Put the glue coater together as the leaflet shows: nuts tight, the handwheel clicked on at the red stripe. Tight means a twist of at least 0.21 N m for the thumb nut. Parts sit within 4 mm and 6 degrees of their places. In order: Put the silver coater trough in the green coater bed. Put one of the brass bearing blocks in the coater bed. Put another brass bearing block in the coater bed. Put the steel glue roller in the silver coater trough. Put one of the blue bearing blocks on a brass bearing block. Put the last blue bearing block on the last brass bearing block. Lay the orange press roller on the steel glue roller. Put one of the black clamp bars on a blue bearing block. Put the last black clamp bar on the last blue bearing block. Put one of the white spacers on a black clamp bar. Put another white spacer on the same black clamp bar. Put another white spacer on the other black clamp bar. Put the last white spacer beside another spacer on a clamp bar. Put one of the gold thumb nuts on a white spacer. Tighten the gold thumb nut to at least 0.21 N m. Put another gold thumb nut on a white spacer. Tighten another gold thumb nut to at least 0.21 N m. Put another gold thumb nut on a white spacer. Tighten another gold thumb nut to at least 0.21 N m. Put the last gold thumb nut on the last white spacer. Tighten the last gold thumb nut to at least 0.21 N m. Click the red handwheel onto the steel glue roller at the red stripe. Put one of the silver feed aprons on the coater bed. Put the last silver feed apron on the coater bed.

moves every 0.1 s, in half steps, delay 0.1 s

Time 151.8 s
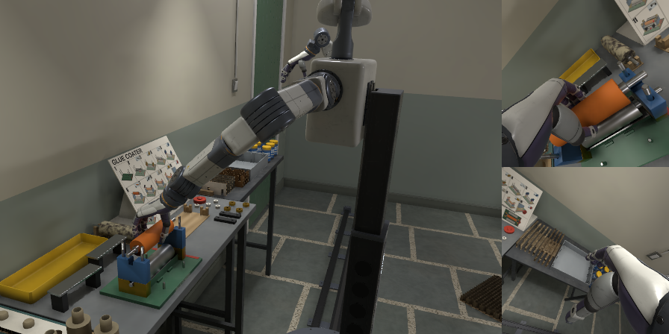C517 R551541730500600500408500540096t515488623i521606624m504606625r487607622l472604602e622557734 L435636522493600499594506466041t515480624i521425626m504425626r488424622l473424610e512536478

hold
hold
hold
L504500501
L506502503500498500500
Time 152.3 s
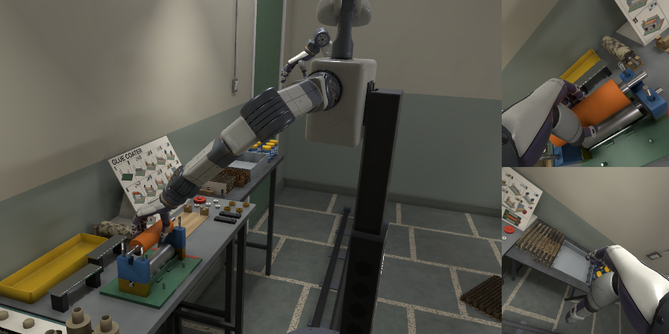C517 R551541730500600500408500540096t515488623i521606624m504606625r487607622l472604602e622557734 L435636522493600499594506466041t515480624i521425626m504425626r488424622l473424610e512536478

L504506501
L501504501
L500504500
L500504500e509518497
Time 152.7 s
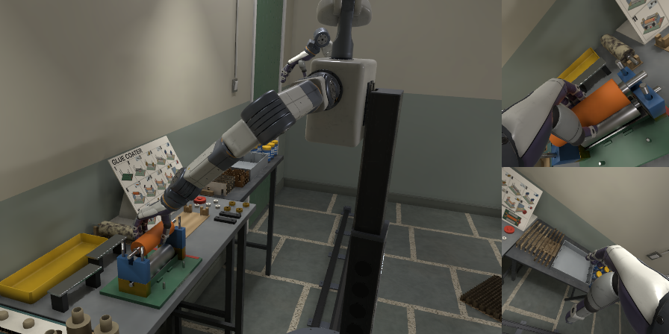C517 R551541730500600500408500540096t515488623i521606624m504606625r487607622l472604602e622557734 L435638523493600499594506466041t515480624i521425626m504425626r488424622l473424610e513538478

Le507514499
L503498500
hold
hold
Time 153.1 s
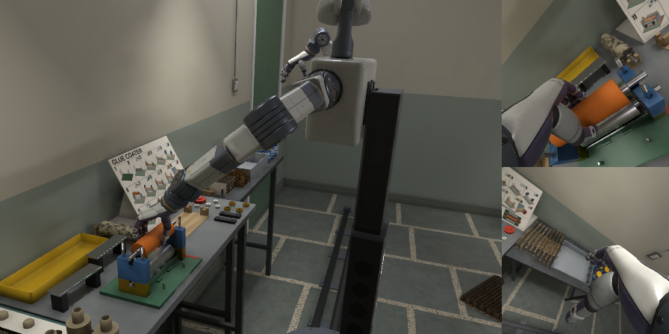C517 R551541730500600500408500540096t515488623i521606624m504606625r487607622l472604602e622557734 L435638523493600499594506466041t515480624i521425626m504425626r488424622l473424610e514540478

hold
L499498501
L499502501
L499504501
L500504500m500513495
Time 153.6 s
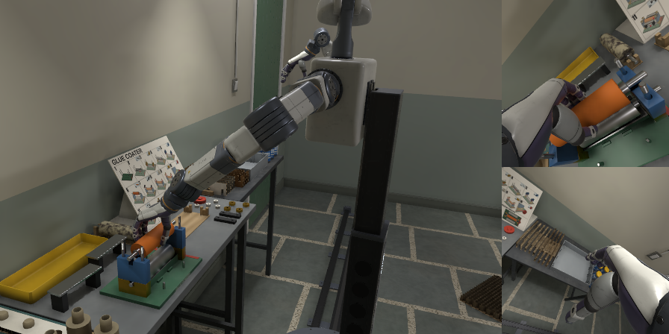C517 R551541730500600500408500540096t515488623i521606624m504606625r487607622l472604602e622557734 L435639523493600499594506466041t515480624i521425626m504425626r488424622l473424610e515542478

L500504500
L500504500
L499504501
L501504501
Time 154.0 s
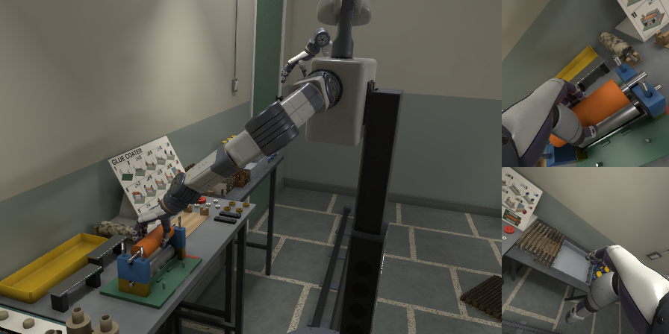C517 R551541730500600500408500540096t515488623i521606624m504606625r487607622l472604602e622557734 L435641523493600499594506466039t515480624i521425625m503425625r488424622l473424610e515544478

L501504501t501467490i500519496m501514496r500504499
L500504500
L500502500
L500502500
